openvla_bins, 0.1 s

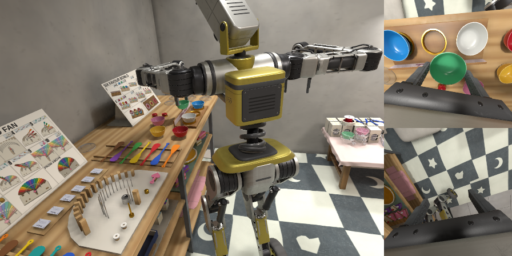R 549 -198 1205, 10 90 43, 92 9 -39, 95. L -60 -160 1373, 9 90 42, -54 40 -74, 83. Base. Camera 552, -9 -90 -43

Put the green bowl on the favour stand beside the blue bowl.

128 128 128 128 128 128 219 141 126 133 128 128 128 182 128 128 128
